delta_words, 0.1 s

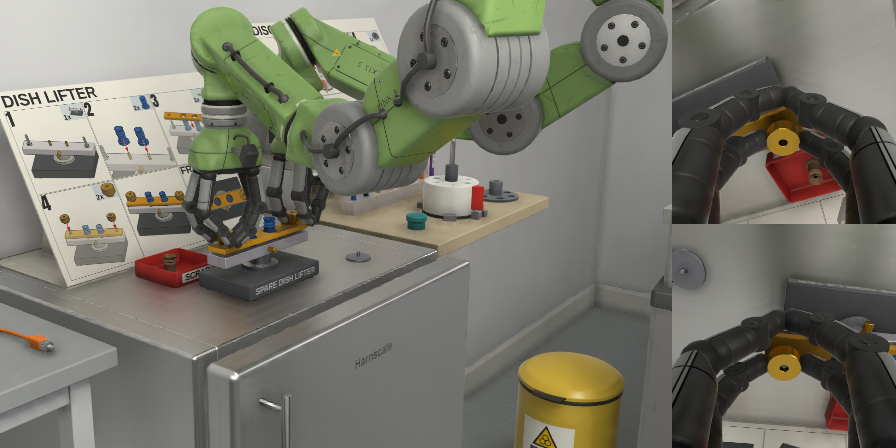R -48 333 1256, 0 100 0, -49 0 -87, 0, tips 18 -4 146, 18 7 146, -18 18 146, -18 -18 146. L -143 330 1136, 0 100 0, -89 0 -46, 0, tips 18 4 146, 18 -6 146, -18 -18 146, -18 17 146. Base. Camera 422, 0 27 96, 100 -1 0

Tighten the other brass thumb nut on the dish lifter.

R right 0 tipaway 0 open 1t500509496i500487493m500487495r500514495 L left 6 near 3 cw 19t500485492i500523487m500525489r500476489 B500500500
